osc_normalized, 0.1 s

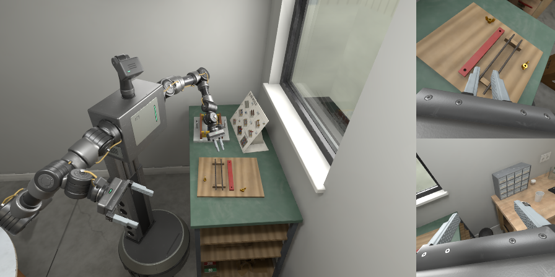R 460 -473 557, 93 21 -31, 21 -98 -1, 110. L 400 344 138, 54 -43 -72, -62 -78 0, 24. Base. Camera 853 -840 1229, -32 71 -62, 91 42 0

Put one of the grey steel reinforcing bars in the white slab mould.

[0.000, 0.000, 0.000, 0.000, 0.000, 0.000, -1.00, 0.084, -0.140, -0.004, -0.006, 0.012, -0.167, 0.57, 0.000, 0.000, 0.000]
